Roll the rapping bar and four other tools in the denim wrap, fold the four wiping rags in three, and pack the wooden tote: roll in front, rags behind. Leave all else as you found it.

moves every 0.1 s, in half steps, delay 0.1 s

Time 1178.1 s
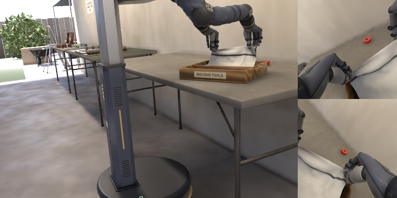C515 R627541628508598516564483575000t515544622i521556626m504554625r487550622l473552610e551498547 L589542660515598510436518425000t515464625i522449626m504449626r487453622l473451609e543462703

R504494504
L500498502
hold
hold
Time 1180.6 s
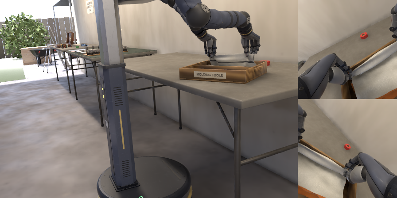C515 R620550621506599515564485575000t515544622i521556626m504554625r487550622l473552610e545499541 L583551653514599508436515425000t515464625i522449626m504449626r487453622l473451609e539471699

R480522477496500502500 L482522479496500504500
R480522479496500504500 L483520481496500504500
R483518481 L483518481496500502500
R485518481496500502500 L485516483496500502500
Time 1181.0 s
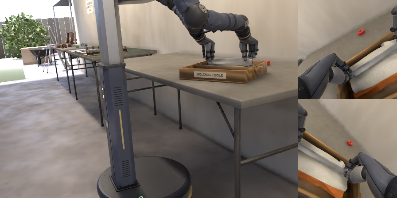C515 R616555616503599512564489576000t515544622i521556626m504554625r487550622l473552610e543499538 L580556649511599505436511424000t515464625i522449626m504449626r487453622l473451609e538475696

R485516483 L487514485
R485514485498500502500 L487514485498500502500
R487514485 L489512487498500502500
R489512487498500502500 L489512487
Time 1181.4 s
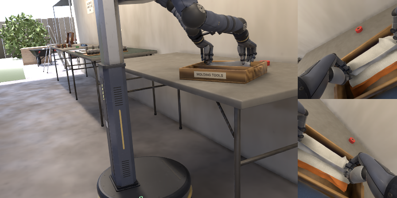C515 R613559612502600510564491576000t515544622i521556626m504554625r487550622l473552610e540499536 L577559646510599503436509424000t515464625i522449626m504449626r487453622l473451609e537477694

R491510491 L491510491498500502500e488516497
R494506494 L494506494e486518501
R498504496
hold
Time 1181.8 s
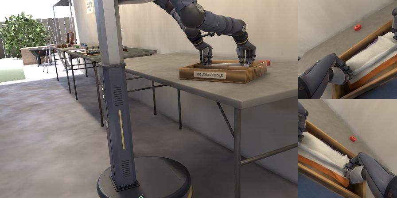C515 R611561610501600509564493576000t515544622i521556626m504554625r487550622l473552610e539498534 L575561643508600502435507424000t515464625i522449626m504449626r487453622l473451609e535480693

hold
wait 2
Li498513495
Rt501507497i499492497m500498499r500502500l500502500 L498500500t501483494i498509496m501504497r500497500l500498500
R500500498498500500500t500498500i500498499m500502500r500506500l500505500 L498500500498500500500t501491497i499501498m500499498r500493500l500496500
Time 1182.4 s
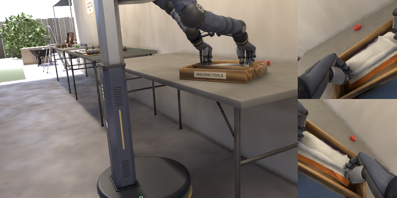C515 R611561610501600509564493576000t515544622i521556626m504554625r487550622l473552610e539498534 L575561643508600502435507424000t515464625i522449626m504449626r487453622l473451609e535481693

Rt500492502i500502500m500504501r500507500l499508500 L498500498t500499499i499492501m500494499r500489500l501493499
R500498498t500490502i500504500m500506501r500507500l501506500 Lt500498499i500494500m500497500r500493500l500495500
R500498498498500502500t500490502i500505500r500506500l500506500 L498500498498500502500t500504499i500491499m500493500r500492500l500495500
Rt500494501i500504500m500504500r500505500l500505500 L498500498t500503500i500495499m500496500r500496500l499494500
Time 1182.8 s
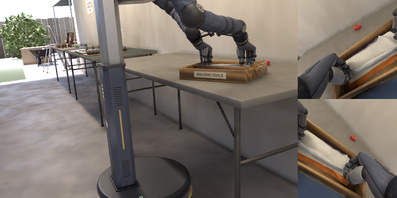C515 R611561609501600508564493576005t515537624i521557625m504558625r487557622l473559610e539498534 L574561643508600501435506424003t515462624i521444626m504444625r487444621l473445609e534481693

R498498498498500502500i500503500r500504500 L498498498498500502500t500505500i500495500m500495500r500495500l500494500
R498498498498500502500t500498500i500503500m500503500r500504500l500504500 L496498496498500502500t500505500i500497500m500496500r500496500l500493500
R498498498496500502500 L498498496496500502500i500497500r500496500l500494500
R498498498496500502500t500497500i500503500m500503500r500503500l500503500 L498498496t500504500i500497500m500497500r500496500l499495500
